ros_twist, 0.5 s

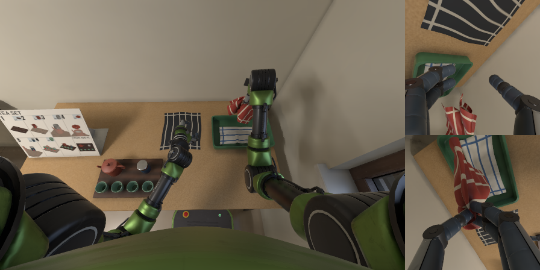R 619 -204 1068, 15 2 -99, -95 29 -14, 0, tips 0 -6 146, 12 4 147, -12 4 147. L 520 68 949, 66 -27 -70, 72 48 49, 51, tips 0 35 146, 12 -34 147, -12 -34 147. Base. Camera 99 1 1655, 48 1 -88, 2 -100 0

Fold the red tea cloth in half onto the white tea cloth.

right_twist: {linear: {x: -0.013, y: 0.033, z: 0.088}, angular: {x: 0.03, y: -0.19, z: -0.04}}
right_gripper: {position: 0.000}
right_thumb: {thumb_x: 0.000, thumb_y: 0.000, thumb_z: 0.000}
right_index: {index_x: 0.000, index_y: 0.000, index_z: 0.000}
right_middle: {middle_x: 0.000, middle_y: 0.000, middle_z: 0.000}
left_twist: {linear: {x: -0.024, y: -0.018, z: 0.018}, angular: {x: -0.45, y: -0.41, z: 0.10}}
left_gripper: {position: 0.048}
left_thumb: {thumb_x: 0.000, thumb_y: -0.002, thumb_z: -0.001}
left_index: {index_x: 0.000, index_y: 0.003, index_z: 0.001}
left_middle: {middle_x: 0.000, middle_y: 0.003, middle_z: 0.001}
cmd_vel: {linear: {x: 0.000, y: 0.000}, angular: {z: 0.000}}
